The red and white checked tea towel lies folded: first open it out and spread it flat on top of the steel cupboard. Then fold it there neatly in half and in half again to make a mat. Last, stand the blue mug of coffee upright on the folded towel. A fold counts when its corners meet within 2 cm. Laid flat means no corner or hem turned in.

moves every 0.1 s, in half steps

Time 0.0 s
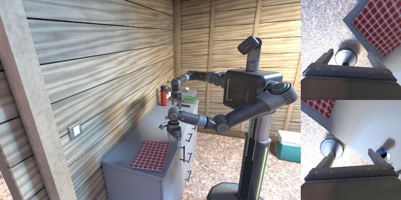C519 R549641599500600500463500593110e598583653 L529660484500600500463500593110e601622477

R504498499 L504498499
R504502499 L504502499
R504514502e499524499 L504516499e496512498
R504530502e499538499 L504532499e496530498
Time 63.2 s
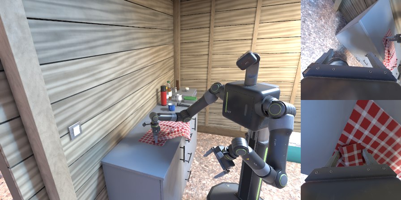C519 R499702565500600500485500599075e569659587 L573667440451581533476451584110e652674424

R503512500
hold
hold
R501498501500500500460
R501498501500500500460
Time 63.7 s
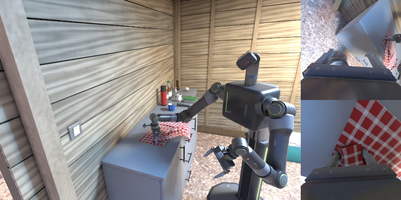C519 R499704565500600499484501599075e569659587 L573667440451581533476451584110e652674424

R503498500501502501460
hold
R503498500500500500490
R503498500500500500490
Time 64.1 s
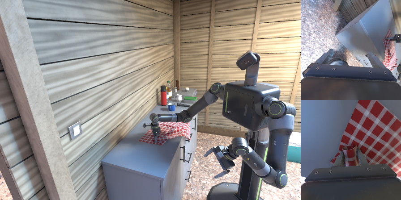C519 R499704565500600500485500599035e569659587 L573667440451581533476451584110e652674424

R503498500500500500490
R503498500500500500490
R501498501500500500490
R501498501500500500490
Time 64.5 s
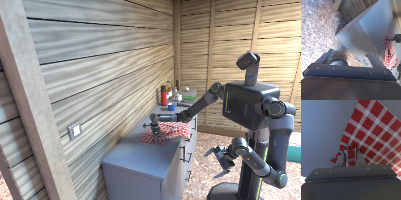C519 R499704565500600500485500599026e569659587 L573667440451581533476451584110e652674424

R503498500500500500490
R501498499500500500490
R501498499500500500490
R503498500500500500490
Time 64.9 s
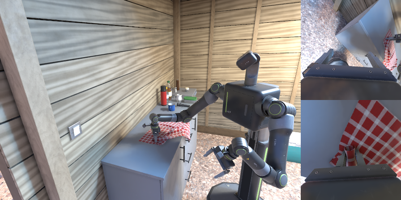C519 R499704565500600500485500599030e569659587 L573667440451581533476451584110e652674424

R503498500500500500490
R503498500500500500490
R503498500500500500490
R503498500500500500490
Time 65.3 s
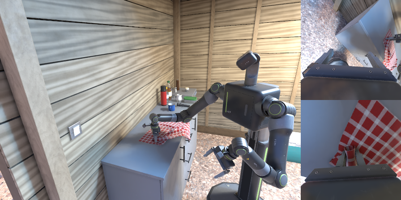C519 R499704565500600500485500599022e569659587 L573667440451581533476451584110e652674424

R503498500500500500490
R503498500501500501490
R503498500501500501490
R503498500500500500492
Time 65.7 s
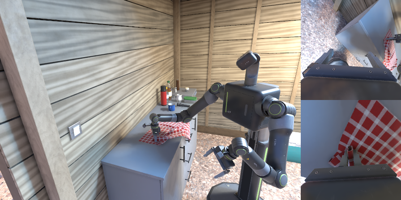C519 R499704565500600500485500599014e569659587 L573667440451581533476451584110e652674424

R503498500500500500493
R503498500500500500493
R503498500500500500493
R503498500500500500493
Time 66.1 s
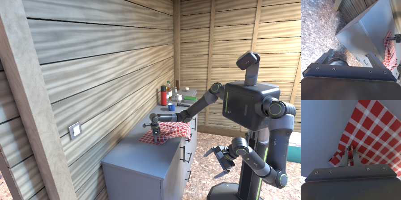C519 R499704565500600500485500599011e569659587 L573667440451581533476451584110e652674424

R501498499500500500494
R501498499500500500494
R503498500500500500494
hold
hold
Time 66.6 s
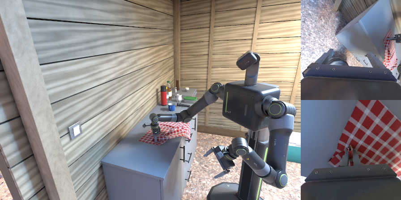C519 R499704565500600500485500599011e569659587 L573667440451581533476451584110e652674424

R504482499499500501500
R507466496498500504500
R516460491495500512500
R523458484493500519500
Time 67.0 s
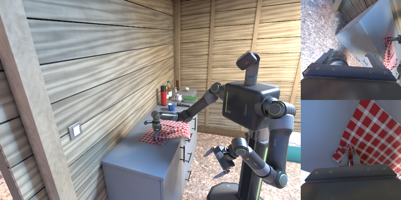C519 R502697563493600498485501599011e571660590 L573667440451581534476451584110e652674424

R528460483493500519500
R526466484492500515500
R516480491
R506494497499500501500
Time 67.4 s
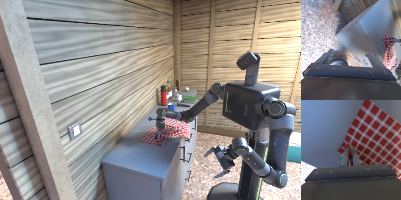C519 R506691561484599493484504599011e576664594 L573667440451581533476451584110e652674424

hold
hold
hold
R510476493497502503500
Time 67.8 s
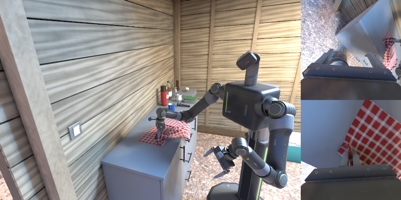C519 R506691560484598493485505599011e576664594 L573667440451581533476451584110e652674424

R519452485493506507500
R534442475484516509500
R547444463475526511500
R563460454471534510500
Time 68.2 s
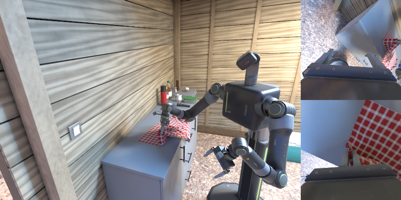C519 R514679554474595483499518598011e578664599 L573667440451581534476451584110e652674424

R573482447470540506500
R575502446472542499500
R573516447473542494500
R570528453474544492500
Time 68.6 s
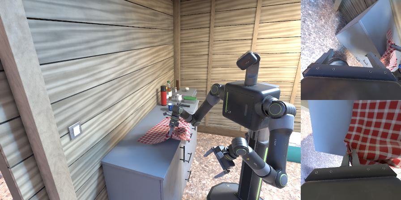C519 R530681542468591472530538588004e591674595 L573667440451581533476451584110e652674424

R570538455472544487500
R570548458474540483500
R568554462477536483500
R560552468479530486500
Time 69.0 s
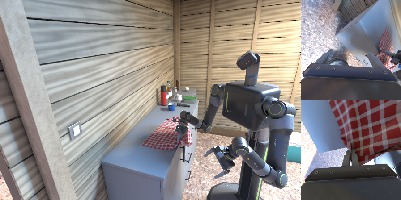C519 R545692533469588465559547566004e612684583 L573667440451581534476451584110e652674424

R549548474484522488500
R539540481489512491500
R529532487493504495500
R516518494
